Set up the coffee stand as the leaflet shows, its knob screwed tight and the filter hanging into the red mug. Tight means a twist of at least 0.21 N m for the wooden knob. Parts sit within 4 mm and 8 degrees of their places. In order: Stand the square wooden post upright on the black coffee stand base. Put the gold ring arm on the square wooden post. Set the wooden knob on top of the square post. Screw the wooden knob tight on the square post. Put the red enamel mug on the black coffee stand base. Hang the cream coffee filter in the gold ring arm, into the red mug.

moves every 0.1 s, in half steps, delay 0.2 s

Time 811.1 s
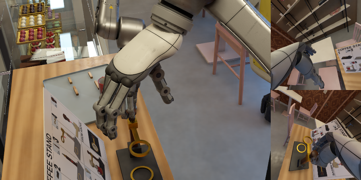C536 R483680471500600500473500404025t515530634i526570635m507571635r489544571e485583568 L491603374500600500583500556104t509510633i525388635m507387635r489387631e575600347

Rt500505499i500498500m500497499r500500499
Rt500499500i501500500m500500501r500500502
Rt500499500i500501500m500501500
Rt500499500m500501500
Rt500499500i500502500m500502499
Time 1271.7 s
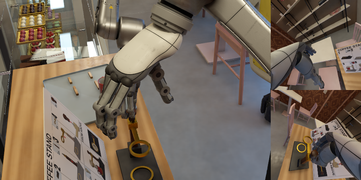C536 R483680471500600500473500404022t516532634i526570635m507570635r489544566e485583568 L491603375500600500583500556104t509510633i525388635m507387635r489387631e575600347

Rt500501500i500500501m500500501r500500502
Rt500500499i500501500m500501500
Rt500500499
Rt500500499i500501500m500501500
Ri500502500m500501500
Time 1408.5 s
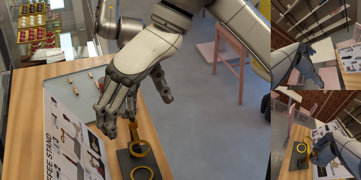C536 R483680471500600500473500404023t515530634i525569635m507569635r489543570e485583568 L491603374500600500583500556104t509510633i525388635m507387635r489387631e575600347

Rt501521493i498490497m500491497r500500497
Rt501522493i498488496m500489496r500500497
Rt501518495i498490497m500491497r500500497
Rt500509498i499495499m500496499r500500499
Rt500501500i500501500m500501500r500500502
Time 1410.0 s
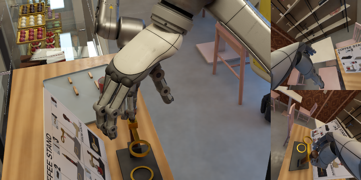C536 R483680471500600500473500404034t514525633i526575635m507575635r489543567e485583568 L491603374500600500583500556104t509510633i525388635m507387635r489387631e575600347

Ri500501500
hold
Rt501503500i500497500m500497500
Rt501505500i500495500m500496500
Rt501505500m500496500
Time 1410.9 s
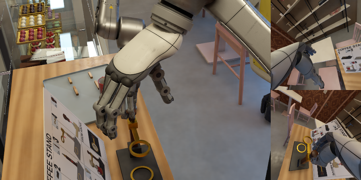C536 R483680471500600500473500404026t515529634i525571635m507572635r489543571e485583568 L491603375500600500583500556104t509510633i525388635m507387635r489387631e575600347

Rt502523492i499490497m500490496
Rt502522493i499490497r500500497
Rt502522493i499489497m500490497r500500497
Rt502522493r500500497
Rt502522493r500500497
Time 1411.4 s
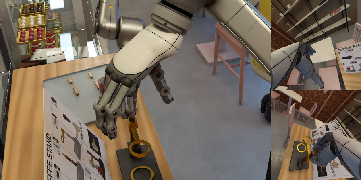C536 R483680471500600500473500404022t516532633i526570635m507570634r489543568e485583568 L491603375500600500583500556104t509510633i525388635m507387635r489387631e575600347

Rt502522493i498490497m499491497r500501497
Rt501511497i499495499m500496498r500500499
Rt500501500i500501500m501500500r500500502
Rt500499500m500501500
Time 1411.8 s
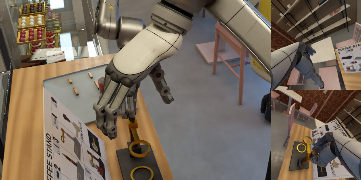C536 R483680471500600500473500404022t515532634i526569635m507570635r489544564e485583568 L491603375500600500583500556104t509510633i525388635m507387635r489387631e575600347

Ri500501500
Rt500500499i500501500m500501500
Rt500500499m500501500
Rt500497500i500504500m500505500
Rt499497500m500504500
hold
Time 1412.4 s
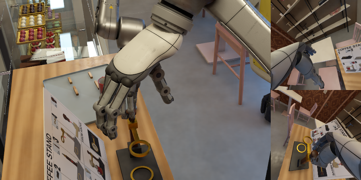C536 R483680471500600500473500404028t515528633i526572635m507573635r489544566e485583568 L491603374500600500583500556104t509510633i525388635m507387635r489387631e575600347

Rt500498500r500500502
Ri500501500m500501500r500500504
Ri500502500
Rr500500503
hold
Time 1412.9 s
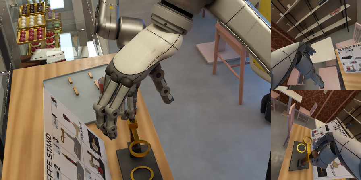C536 R483680471500600500473500404034t515526634i526575635m507576635r489544568e485583568 L491603374500600500583500556104t509510633i525388635m507387635r489387631e575600347

Rt500502501i500497501m500497501
Rt501503501m500496501r500500501
Rt501504500i500496500m500495500
Rt501505500i500494500m500495500
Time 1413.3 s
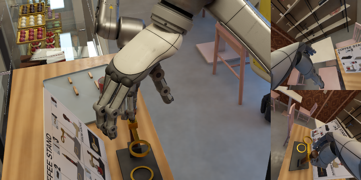C536 R483680471500600500473500404032t515527634i526574636m507574636r489544571e485583568 L491603374500600500583500556104t509510633i525388635m507387635r489387631e575600347

Rt500503499i499497499m500498499
Rt501510497i499494498m500496498r500500498
Rt502519494i499492497m499492496r500500497
Rt502523493i499490497m499490496r500500497
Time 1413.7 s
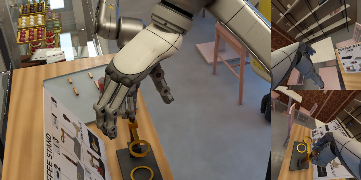C536 R483680471500600500473500404024t515530634i525570635m507571635r489544571e485583568 L491603375500600500583500556104t509510633i525388635m507387635r489387631e575600347

Rt501514497i499494499m499493498r500500497
Rt501514496i499493498r500500497
Rt500514496r500500497
Rt500514496r500500497
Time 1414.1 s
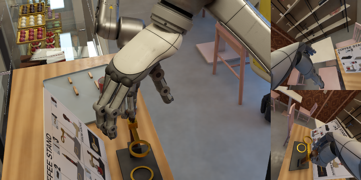C536 R483680471500600500473500404022t515532634i526569635m506570635r489544568e485583568 L491603375500600500583500556104t509510633i525388635m507387635r489387631e575600347

Rt500513497i499494499m500494498r500501497
Rt500507498i499497499m500497499r500500499
Rt500501500i499500500m500500501r500500502
Rt500499500i500501500m500501500
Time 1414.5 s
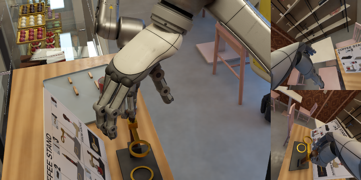C536 R483680471500600500473500404022t515531634i526569635m506570635r489544564e485583568 L491603375500600500583500556104t509510633i525388635m507387635r489387631e575600347

hold
Ri501501500m500501500
Rt500499500i500502500m500502500
Rt499496500i500504500m500504500
hold
Ri500503500m500503500
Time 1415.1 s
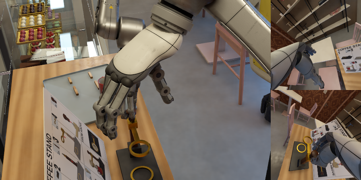C536 R483680471500600500473500404027t515529634i526572635m506572635r489544566e485583568 L491603374500600500583500556104t509510633i525388635m507387635r489387631e575600347

Ri500502500r500499503
Ri500502500m500501500r500499504
Rr500500504
Rm501501500
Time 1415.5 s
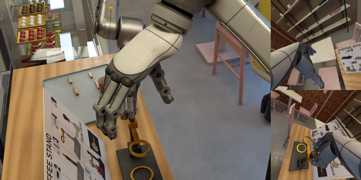C536 R483680471500600500473500404034t514525634i526575635m506576635r489543568e485583568 L491603374500600500583500556104t509510633i525388635m507387635r489387631e575600347

hold
Rr500500501
hold
Rt501503500i500497500m500497500
Rt501505500i500496500m500495500
Ri500496500
Rt501504500i500496500m500495500
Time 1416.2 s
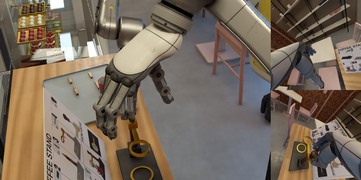C536 R483680471500600500473500404031t515528634i526574635m507574635r489543571e485583568 L491603374500600500583500556104t509510633i525388635m507387635r489387631e575600347

Rt500499500i499500500m499500500
Rt500506499i499498500m500497499r500500499
Rt501514496i499495498m500494497r500500497
Rt501510497i500496499m500496498
Rt500510497m500496498r500500497
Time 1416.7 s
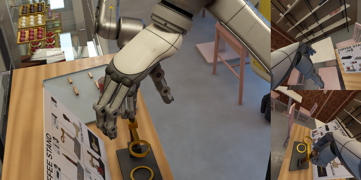C536 R483680471500600500473500404024t515531634i525570635m507571635r489544570e485583568 L491603375500600500583500556104t509510633i525388635m507387635r489387631e575600347

Rt501511497i499496499m499495498r500500497
Rt501514497i499495499m500493498r500500497
Rt501514496r500500497
Rt501516496i499493499m500492498r500501497
Rt500508498i500497499m500496499r500500499
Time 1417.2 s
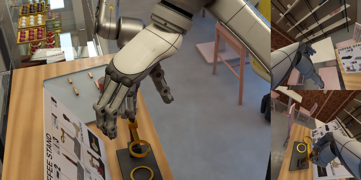C536 R483680471500600500473500404023t515532634i525570635m507570635r489544566e485583568 L491603375500600500583500556104t509510633i525388635m507387635r489387631e575600347

Rt500499500i500500499m499500500r500500502
Ri500501500m500501500
Ri500501500
Rt500500499i500502500m500502499
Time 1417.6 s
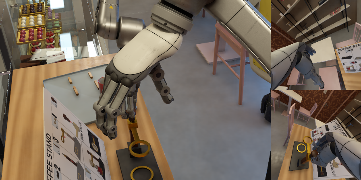C536 R483680471500600500473500404024t515531634i525570635m507570635r489544564e485583568 L491603375500600500583500556104t509510633i525388635m507387635r489387631e575600347

Rt500499500i500502500
Rt500497500i500503500m500504500
Rm500503500
hold
Ri500502500m500501500r500500502
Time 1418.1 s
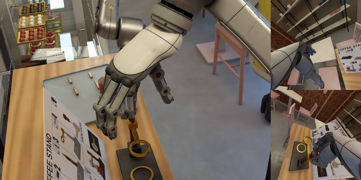C536 R483680471500600500473500404031t515527634i525574635m507575635r489544566e485583568 L491603374500600500583500556104t509510633i525388635m507387635r489387631e575600347

Rt500499501m500501501r500500504
hold
Rt500499500r500500503
Ri500501501m500501500
Rt501505500i500499501m500497500
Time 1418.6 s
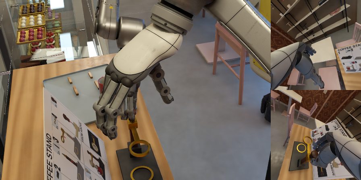C536 R483680471500600500473500404034t514526634i525576635m507576635r489544571e485583568 L491603374500600500583500556104t509510633i525388635m507387635r489387631e575600347

Rt501505500i500496500m500495500
Ri500494500
Rt500501500i500494500m500495500
Rt500503500i500499500m500499500
Rt501512497i499497498m500496498r500500498
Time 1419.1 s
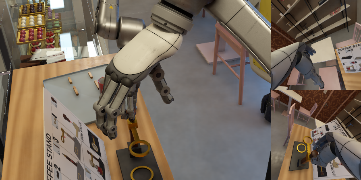C536 R483680471500600500473500404027t515529634i526572635m507572635r489544571e485583568 L491603375500600500583500556104t509510633i525388635m507387635r489387631e575600347

Rt502521493i499493497m500493496r500500497
Rt502522493i499492497m500491496r500500497
Rt502522493i499490497m500489496r500500497
Rt502522493r500500497
Rt502522493r500500497
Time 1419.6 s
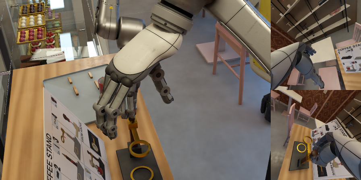C536 R483680471500600500473500404022t516532634i525570635m507571634r489544568e485583568 L491603375500600500583500556104t509510633i525388635m507387635r489387631e575600347

Rt502522492r500500497
Rt502522493r500501497
Rt501511497i499495499m500495498r500500499
Rt500499500i500499500m500499500r500500502
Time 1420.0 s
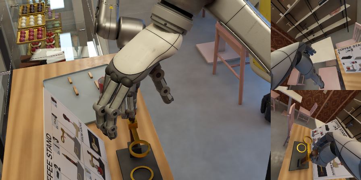C536 R483680471500600500473500404022t516532634i526570634m507570635r489544564e485583568 L491603375500600500583500556104t509510633i525388635m507387635r489387631e575600347

Ri500501500m500501500
hold
Rt500501500i500502500m500501500
Rt500500499m500501500
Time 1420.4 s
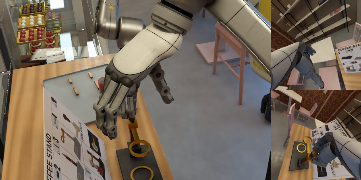C536 R483680471500600500473500404025t515530634i526571635m507571635r489544565e485583568 L491603374500600500583500556104t509510633i525388635m507387635r489387631e576600347

Rt500497500i500504500m500505500
Ri500502500
Rm500503500
Rt500498500i500501500r500499502
Ri500502500r500499504
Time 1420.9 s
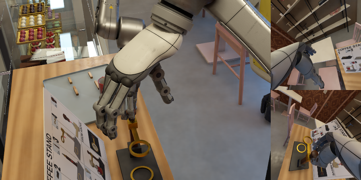C536 R483680471500600500473500404032t515527634i526574635m507576635r489544566e485583568 L491603374500600500583500556104t509510633i525388635m507387635r489387631e575600347

Rt500498500r500500504
Rm500501500r500500503
Rr500500502
Rt500503500i500499500m500497500
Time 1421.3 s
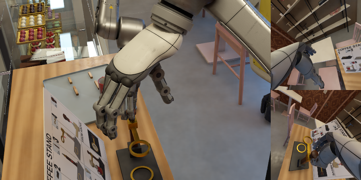C536 R483680471500600500473500404035t514525634i526576635m507577635r489543570e485583568 L491603375500600500583500556104t509510633i525388635m507387635r489387631e575600347

Rt501505500i500497500m500496500r500500501
Rm500496500
Rt501504500i500497500m500496500
Rt500499500i500497500m500496500
Ri500497501
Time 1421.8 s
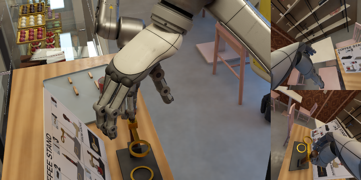C536 R483680471500600500473500404027t515529634i526573635m507572635r489543571e485583568 L491603375500600500583500556104t509510633i525388635m507387635r489387631e575600347

Rm500501500
Rt500504499i500501500m500499499
Rt501510498i499498499m499496499r500501497
Rt501512498i499497499m499494499r500500497
Rt501511498m500494499r500500497
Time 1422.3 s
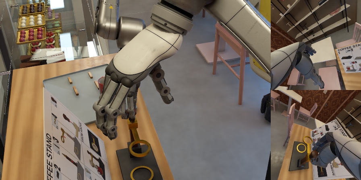C536 R483680471500600500473500404027t515528634i526570635m507571635r489543571e485583568 L491603374500600500583500556104t509510633i525388635m507387635r489387631e575600347

Rt501512497i499496499m500494498r500500497
Rt501514496i499494498m500493497r500500497
Rt501515496m500492497r500500497
Rt501515496i500494498m500491497r500501497
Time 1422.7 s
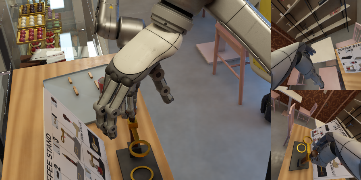C536 R483680471500600500473500404023t515531634i525570635m507570635r489544567e485583568 L491603375500600500583500556104t509510633i525388635m507387635r489387631e575600347

Rt500508498i500497499m500496498r500500499
Rt500500499i500501500m499500500r500500502
Rt500499500m500501500
Ri499501500m500501500
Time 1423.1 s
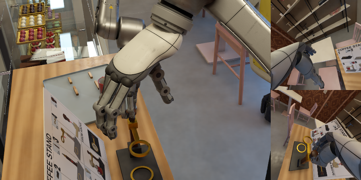C536 R483680471500600500473500404024t515530634i526570635m507570635r489544565e485583568 L491603375500600500583500556104t509510633i525388635m507387635r489387631e575600347

Rt500499500i500501500m500501500
Ri500502500m500502500
Rt499497500i500504500m500504500
hold
Rm500503500
Ri500501500m500502500r500500502
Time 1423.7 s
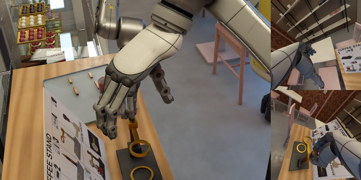C536 R483680471500600500473500404029t515528634i525573635m506573635r489544566e485583568 L491603374500600500583500556104t509510633i525388635m507387635r489387631e575600347

Rt500499500i500501500m500502500r500500504
hold
hold
Rr500500501
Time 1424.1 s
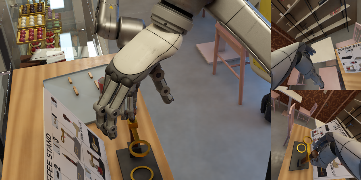C536 R483680471500600500473500404035t514526634i525576635m507576635r489544570e485583568 L491603374500600500583500556104t509510633i525388635m507387635r489387631e575600347

Rt500503500i501498500m500497500
Rt501504500i501497500m500495500
hold
Rt501503500i500497500m500495500
Rt500503500i500497500
Rt500498500
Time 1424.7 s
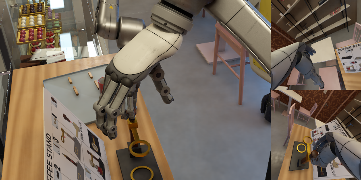C536 R483680471500600500473500404028t515529634i526573635m507572635r489544571e485583568 L491603375500600500583500556104t509510633i525388635m507387635r489387631e575600347

Rt499500500i500501501m500499500
Rt501509498i499498499m500496498r500500499
Rt501514497i499496499m500494498r500500497
Rt501510498i499497499m500495498
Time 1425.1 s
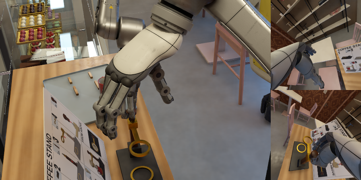C536 R483680471500600500473500404026t515529634i526571635m507570635r489544571e485583568 L491603374500600500583500556104t509510633i525388635m507387635r489387631e575600347

Rt500511498i500497500m500494498r500500497
Rt501513497i499495499m500492497r500500497
Rt501515496i499494499m500491497r500500497
Rt501514496r500500497
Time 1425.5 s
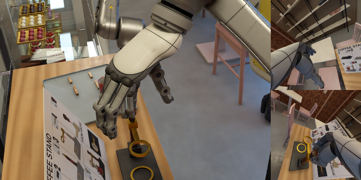C536 R483680471500600500473500404023t515531634i525570635m507570635r489544567e485583568 L491603375500600500583500556104t509510633i525388635m507387635r489387631e575600347

Rt500513496i500495498m500492497r500501497
Rt500507498i500498499m500496498r500500499
Rt500501500i500501500m499500500r500500502
Rt500499500m500501500
Ri500501500m500501500
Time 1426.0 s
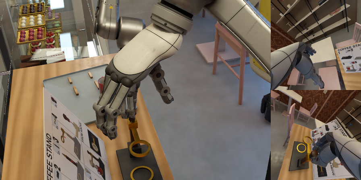C536 R483680471500600500473500404023t515530634i526570635m507569635r489544563e485583568 L491603374500600500583500556104t509510633i525388635m507387635r489387631e575600347

Ri500501500m500501500
Rt500499500i500502500m500501500
Rt499496500i500505500m500505500
Rt499495500m500506500r500499503
Rt499497500r500499504
Rm500502500r500500504
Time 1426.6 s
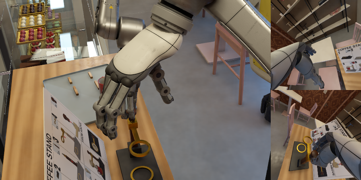C536 R483680471500600500473500404031t515527634i525574635m507574635r489544566e485583568 L491603374500600500583500556104t509510633i525388635m507387635r489387631e575600347

Rr500500503
Ri500501501
hold
hold
